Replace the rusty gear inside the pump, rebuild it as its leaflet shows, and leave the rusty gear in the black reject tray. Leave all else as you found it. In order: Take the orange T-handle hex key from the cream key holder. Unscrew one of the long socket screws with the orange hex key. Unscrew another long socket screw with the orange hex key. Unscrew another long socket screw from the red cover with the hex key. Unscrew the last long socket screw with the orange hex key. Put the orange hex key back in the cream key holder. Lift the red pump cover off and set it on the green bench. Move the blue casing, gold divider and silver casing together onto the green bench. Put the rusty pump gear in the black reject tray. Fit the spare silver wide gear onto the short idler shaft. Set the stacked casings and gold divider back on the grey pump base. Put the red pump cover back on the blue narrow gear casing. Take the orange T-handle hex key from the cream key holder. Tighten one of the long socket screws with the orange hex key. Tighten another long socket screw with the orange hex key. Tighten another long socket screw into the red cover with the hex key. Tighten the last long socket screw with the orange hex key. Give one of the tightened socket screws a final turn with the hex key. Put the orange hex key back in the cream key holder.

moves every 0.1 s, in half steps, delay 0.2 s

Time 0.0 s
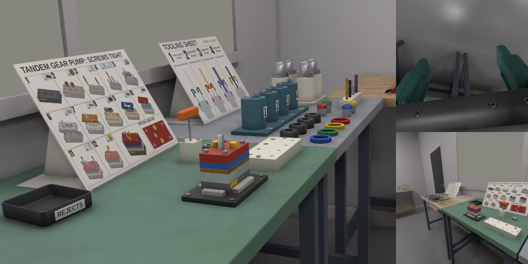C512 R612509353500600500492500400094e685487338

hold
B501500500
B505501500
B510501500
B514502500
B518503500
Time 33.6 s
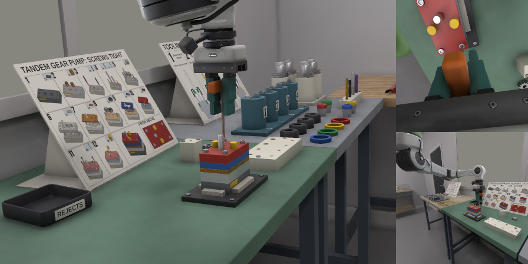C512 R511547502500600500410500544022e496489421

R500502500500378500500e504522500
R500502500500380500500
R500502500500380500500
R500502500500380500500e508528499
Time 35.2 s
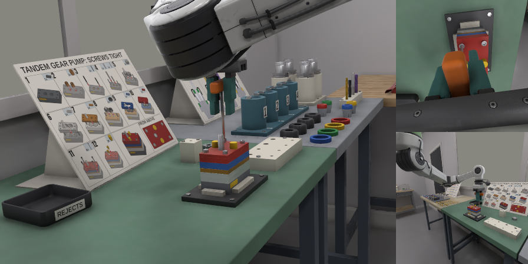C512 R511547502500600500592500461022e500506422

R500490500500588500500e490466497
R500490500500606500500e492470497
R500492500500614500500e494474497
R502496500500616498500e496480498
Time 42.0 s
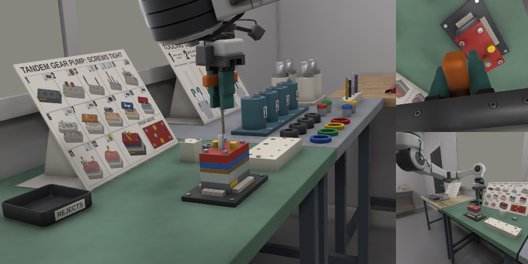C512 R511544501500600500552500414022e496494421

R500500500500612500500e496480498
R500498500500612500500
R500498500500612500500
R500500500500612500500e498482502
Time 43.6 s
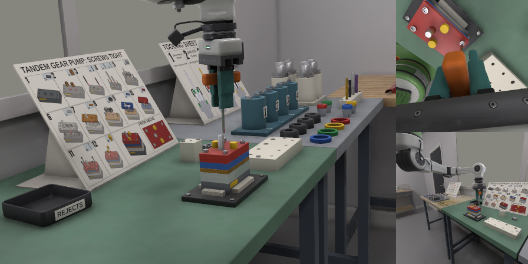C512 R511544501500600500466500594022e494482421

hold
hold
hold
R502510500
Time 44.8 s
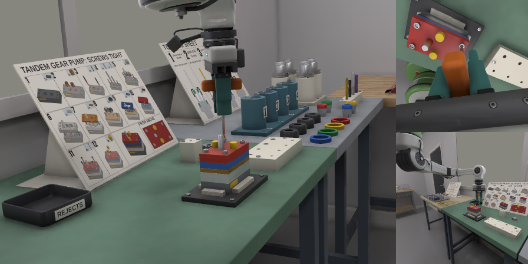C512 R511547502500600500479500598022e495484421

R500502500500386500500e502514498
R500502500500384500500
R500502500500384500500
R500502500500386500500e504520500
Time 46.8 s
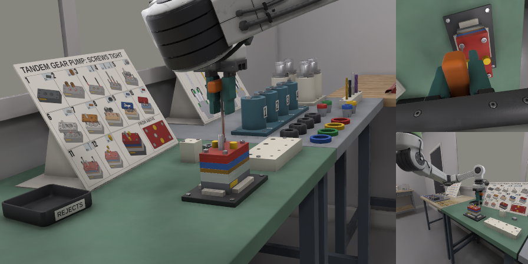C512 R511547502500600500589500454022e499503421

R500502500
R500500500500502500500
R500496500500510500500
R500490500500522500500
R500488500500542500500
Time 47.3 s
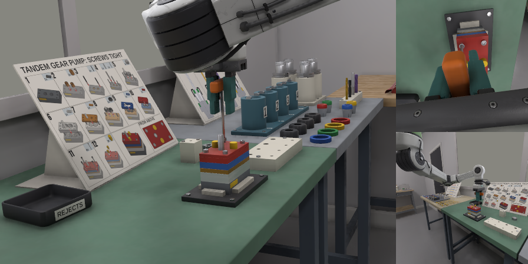C512 R511547501500600500592500460022e499504421

R500490500500562500500e486454498
R500490498500584500500e483440494
R498486496500602500500e487448493
R497486492500610498500e493466491
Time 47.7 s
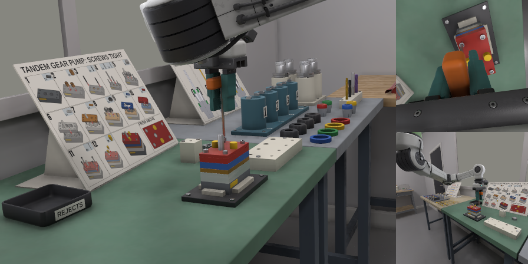C512 R511545501500600500576500435022e498499421

R495486489500612498500e494472487
R492490485500612500500e498480484
R492494483500612500500e498480482
R490498481500612500500e500482480
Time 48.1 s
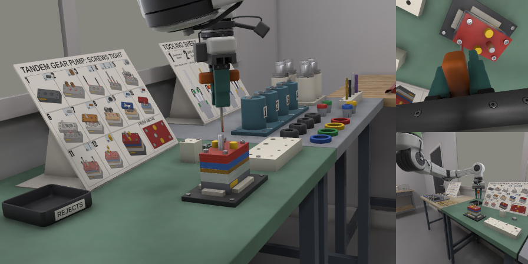C512 R510543500500600500508500400022e496490419

R488500479500612500500e500482478
R490500479500614500500e501486476
R489500477500614500500e501484478
R487498475500612500500
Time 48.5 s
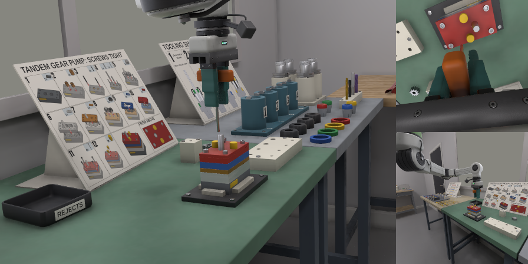C512 R508542495500600500424500435022e496486413

R487498475500612500500
R487498477500612500500e503486475
R489498477500612502500e503482477
R490498479500612502500e503484477
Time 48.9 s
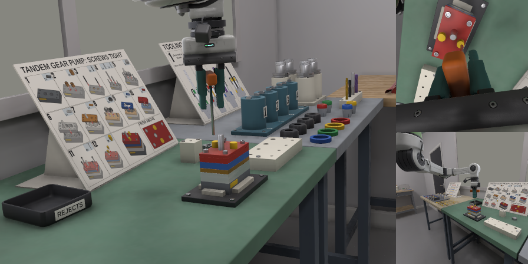C512 R505542491500600500400500502022e496484409

R492500481500614500500e504490479
R492500483500614500500e506506481
R492500485500612500500e504504485
R493500489500612500500
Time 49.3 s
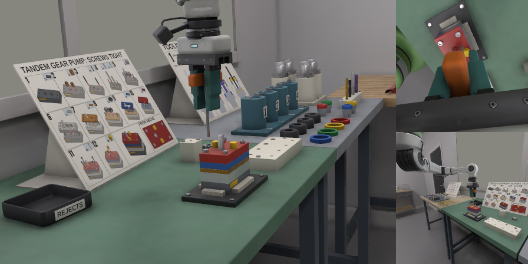C512 R503542486500600500435500576022e497481404

R495500491500610500500
R497498494500594500500
R500498498500572500500e500490498
R500498500500542500500
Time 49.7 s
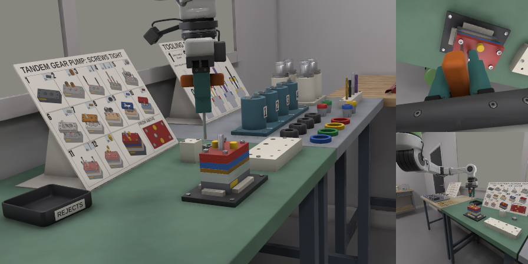C512 R502542484500600500512500599022e498481401

hold
R502500500500502500500
hold
hold
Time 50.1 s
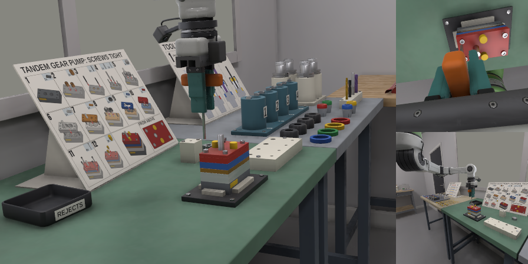C512 R501542483500600500545500589022e498480401

hold
R500512500
R500524500
R502524500
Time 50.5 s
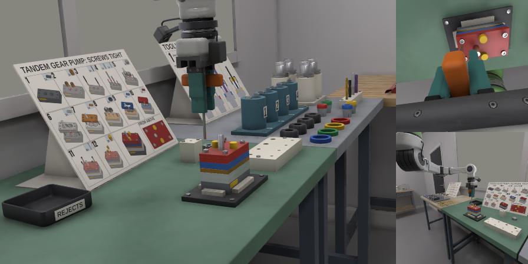C512 R502542483500600500545500589022e498480401

R502518500
R500514500
R500510500500496500500
R500504500500470500500
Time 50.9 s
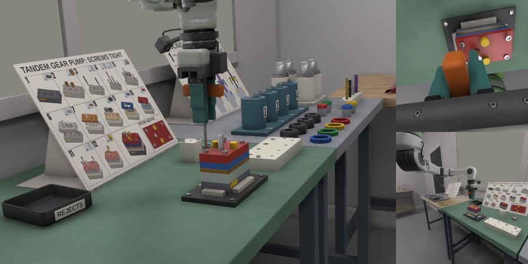C512 R502548483500600500545500589022e498483401

R500502500500440500500e500504502
R500502500500412500500
R500502500500390500500
R500502500500380500500e502516504
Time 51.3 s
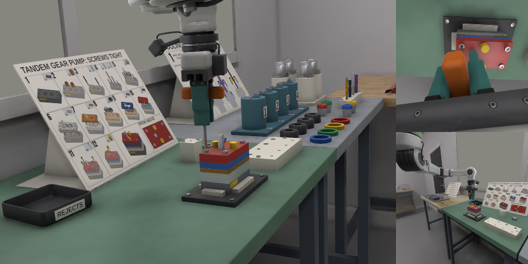C512 R502548483500600500517500599022e498484401

R500502500500378500500
R500502500500380500500
R500502500500380500500
R500502500500378500500e504520502
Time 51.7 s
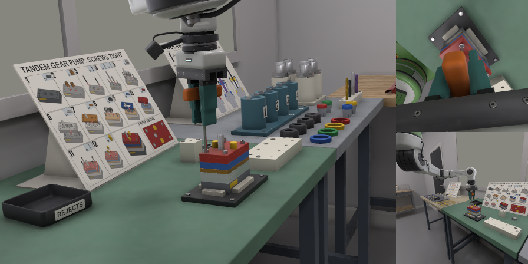C512 R502548483500600500427500569022e499489401

R500502500500378500500
R500502500500380500500
R500502500500380500500e504524504
R500502500500378500500
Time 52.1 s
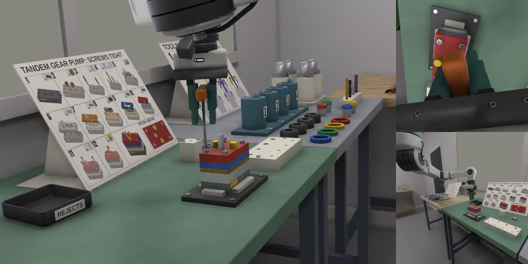C512 R502548483500600500400500498022e499492401

R500502500500378500500
R500502500500380500500e508528501
R500502500502380500500
R500502498502378500500e510532501
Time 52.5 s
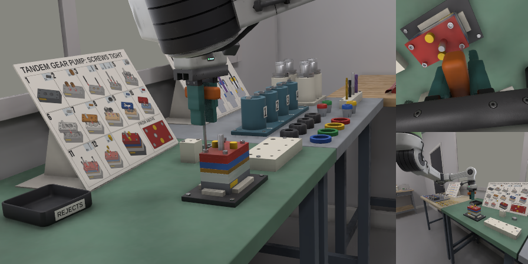C512 R502548483499600500439499421022e501498402

R500502500500378500500
R500502500500380500500e511534505
R500502500500380500500
R500502498502378500500e517540504
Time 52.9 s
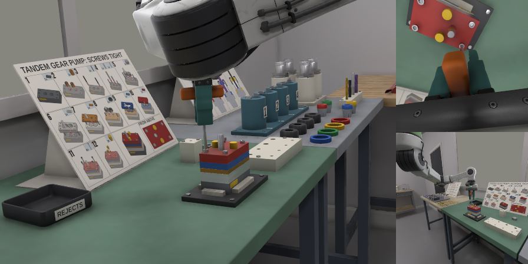C512 R502548483500600499523499403022e502504402

R500502500502382500500e513532505
R500502500500398500500e500500498
R500500500500422500500e489468489
R500496500500464500500e483450488
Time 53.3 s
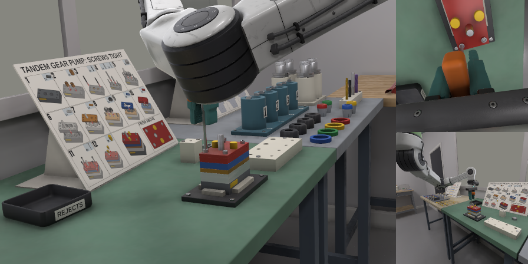C512 R502548483500600500589500454022e505511404

R500490500500506502500e483448492
R500486500500540502500e486454498
R500484500500564500500
R500488500500588500500
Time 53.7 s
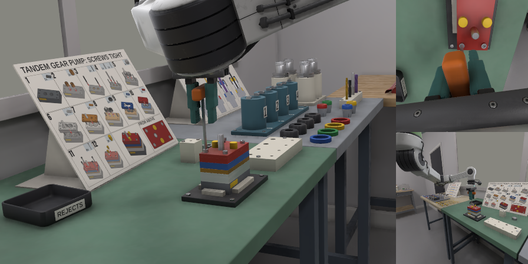C512 R502546483500600500593500464022e501500402

R500490500500606500500e494474497
R500494500500614500500e494472499
R500498500500616500500
R500500500500618500500e494472501
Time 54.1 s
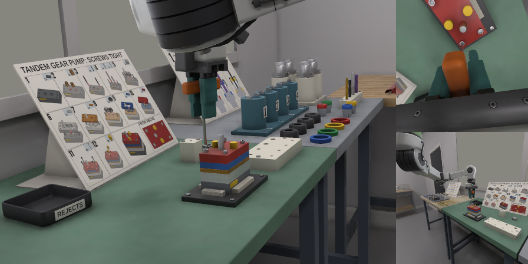C512 R502545483500600500554500416022e500496401

R500500500498618500500
R500498500500616500500
R502498500500616500500e496478500
R502498500500618500500
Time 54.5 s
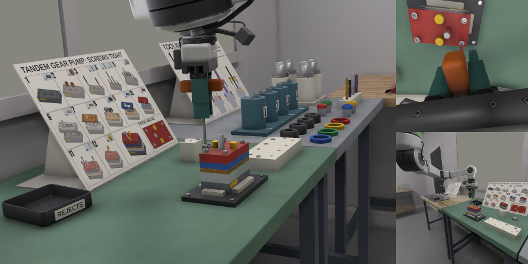C512 R501545483500600500470500405022e499491401

R500498502500618500500
R500500500500618500500e498482500
R500500500500618500500
R502498500500616500500
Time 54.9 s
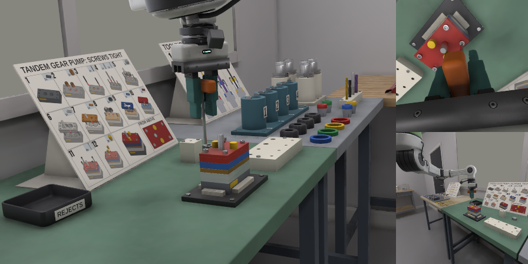C512 R501545483500600500408500461022e498487401

R502500500500616500500e498484500
R500500500500618500500
R500498500500618500500e500500500
R500498500500616500500
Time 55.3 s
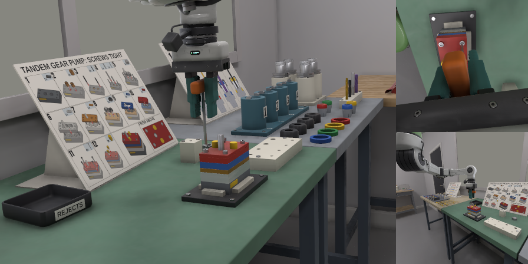C512 R502545483500600500411500546022e498484401

R500498500500616502500
R500498500500618502500e498482500
R502500500500618500500
R502500500500618500500
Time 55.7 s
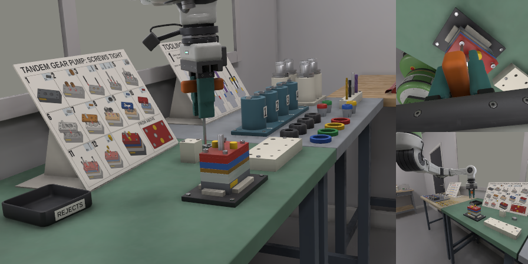C512 R502544483499600500488500599022e498482401

R500500498500614500500e500488498
R500498498500598500500
R500498500500576500500
R500500500500542500500
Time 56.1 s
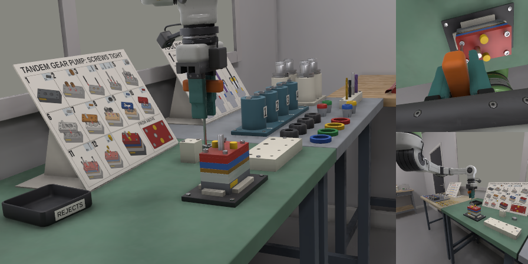C512 R502544483500600500564500577022e498479401

R500500500500514500500
hold
R500498500500500500500
R500500500
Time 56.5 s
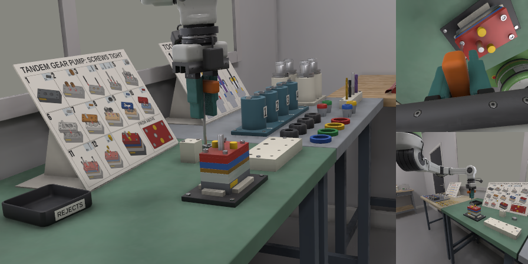C512 R502545483500600500578500563022e498479401

R500508500
R502516500
R502516500
R500512500500496500500
R500506500500472500500
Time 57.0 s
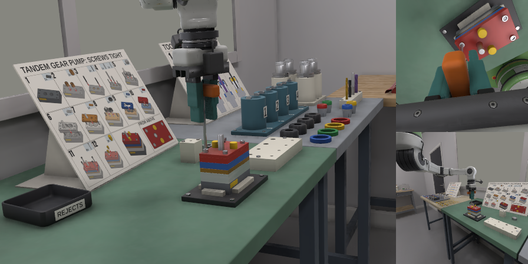C512 R502547483500600500578500563022e498481401

R500502500500442500500e500502500
R500502500500412500500
R500502500500390500500
R500502500500380500500e502516502
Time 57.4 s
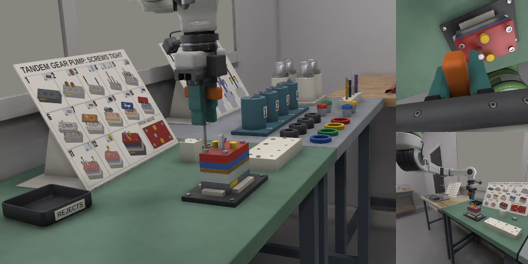C512 R502548483500600500556500583022e498482401

R500502500500380500500
R500502500500380500500e502516500
R500502500500380500500
R500502500500380500500e502518502
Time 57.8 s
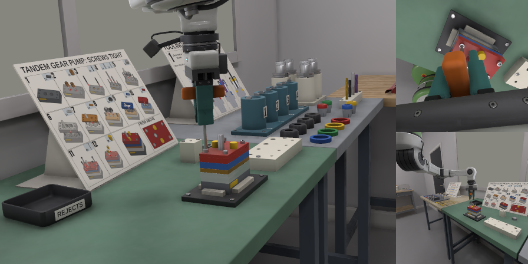C512 R502548483500600500473500596022e498485401

R500502500500380500500
R500502500500378500500
R500502500500378500500e504520502
R500502500500380500500
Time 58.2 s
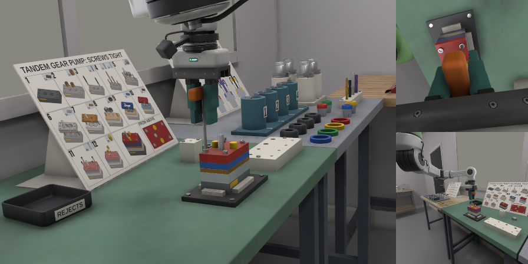C512 R502548483500600500409500540022e499489401

R500502500500380500500
R500502500500380500500e506526497
R500502500500380500500
R500502500500380500500e506526499
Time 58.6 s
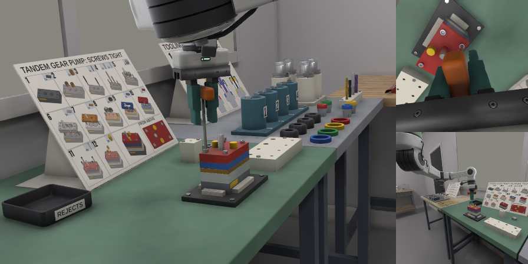C512 R502548483500600500416499445022e500495401

R500502500502378500500
R500502498502378500500
R500502500500380500500e508528503
R500502500500380500500
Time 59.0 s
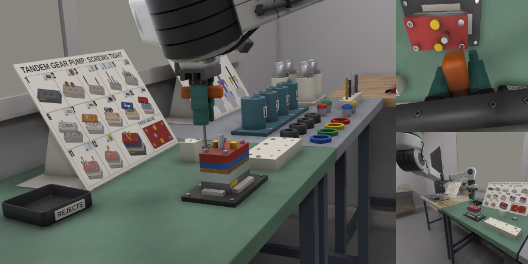C512 R501548483500600500490500401022e502501402

R500502500500380500500
R500502500502380500500e515540504
R502502500500382500500e510528503
R502502500500398500500e500498498
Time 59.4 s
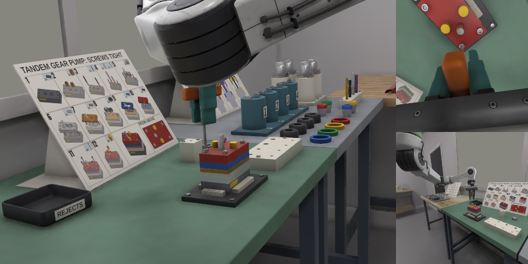C512 R501548483500600499562500421022e503506403

R500500500500424500500e489468491
R500496500
R500490500500504500500e492476497
R500486500500540502500e490470497
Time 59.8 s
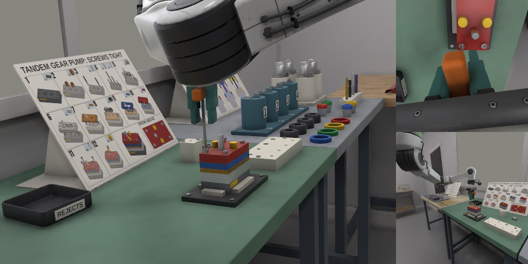C512 R502548483500600500597500475022e503506403

R500484500500564500500e485448492
R500490500500588500500e485442494
R500490500500606500500e489456495
R500494500500616498500e494472497
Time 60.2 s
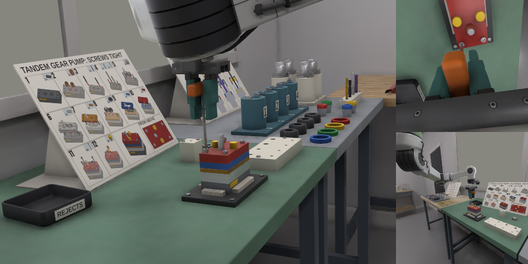C512 R501545483500600500583500444022e501499402

R500496500500618498500
R500498500500616500500
R500500500500616500500e496478498
R500500500500616500500
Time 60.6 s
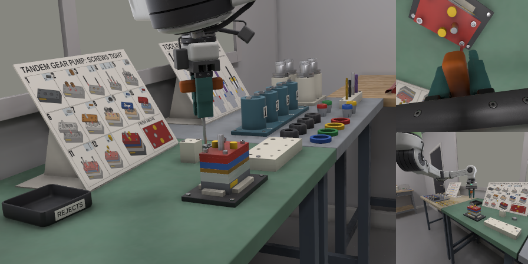C512 R501544483500600500512500401022e499491401

R502498500500618500500
R502498500500618500500e498482500
R500500500500616500500
R500500502500616500500e496478502
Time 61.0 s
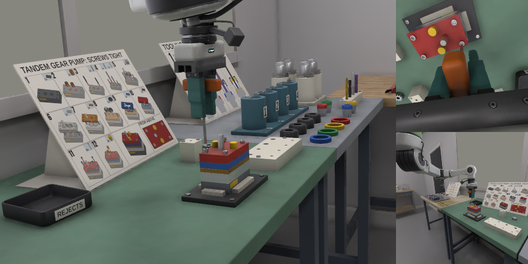C512 R502544483500600500432500426022e498488401

R500500500500618500500
R500498500500618500500
R500498500500618500500
R502498500500618500500
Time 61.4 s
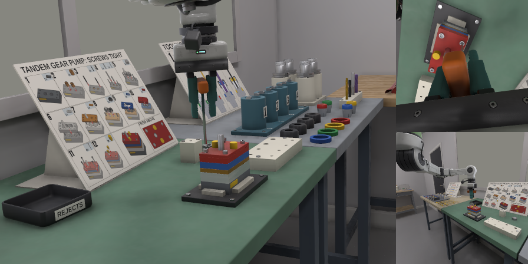C512 R502544483500600500400500504022e498484401

R502498500500616500500
R500500500500616500500
R500500500500618500500
R500498500500618500500e498484502
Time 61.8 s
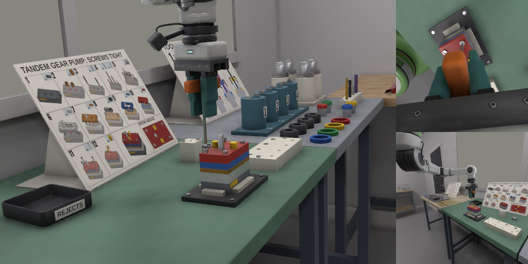C512 R502544483500600500439500579022e498483401

R502498500500618500500
R502500500500618500500
R500500500500614500500e500490496
R500498500500598500500
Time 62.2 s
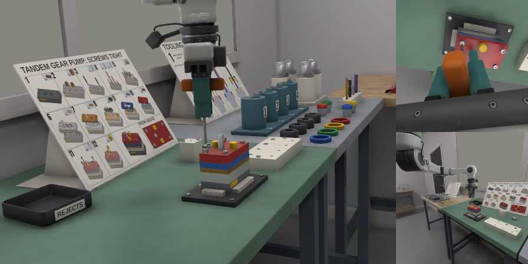C512 R502544483500600500522500598022e497480401

R500498500500576500500
R500500500500542500500
R500500500500514500500
hold
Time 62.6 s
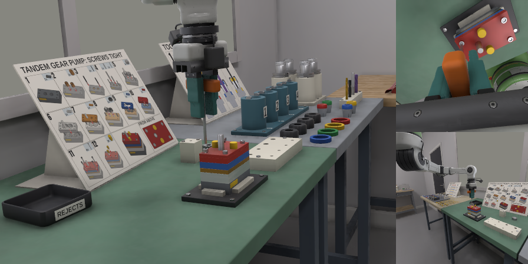C512 R502544483500600500576500565022e497479401

hold
R500508500
R500516500
R500516500e500504498
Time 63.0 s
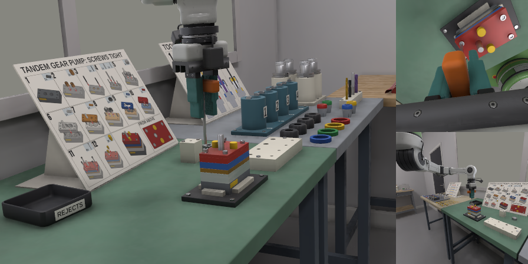C512 R502545483500600500578500563022e497479401

R502512500500496500500
R500504500500472500500
R500502500500442500500
R500502500502410500500e502510500
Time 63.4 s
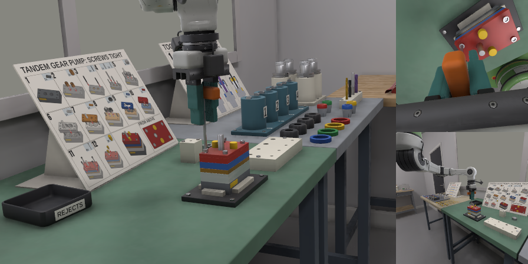C512 R502548483500600500575500566022e497480401

R500502500500390500500
R500502500500382500500
R500502500500380500500e502514500
R500502500500380502500
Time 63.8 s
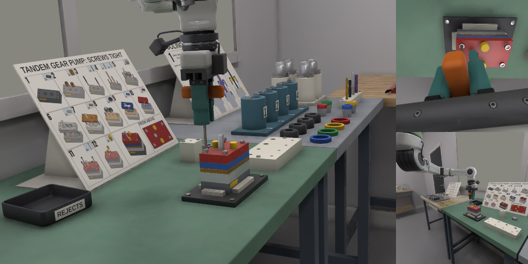C512 R502548483500600500506500600022e498483401

R500502500500380500500
R500502500500380500500e502516502
R500502500500380500500
R500502500500380500500
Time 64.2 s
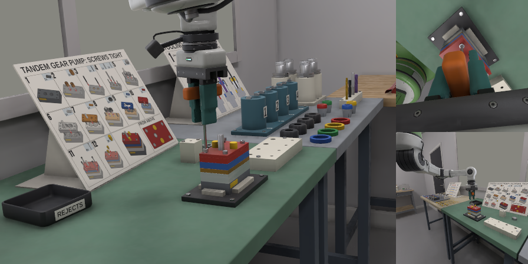C512 R502548483500600500435500576022e498486401

R500502500500380500500e504522500
R500502500500380500500
R500502500500380500500
R500502500500380500500e506526497
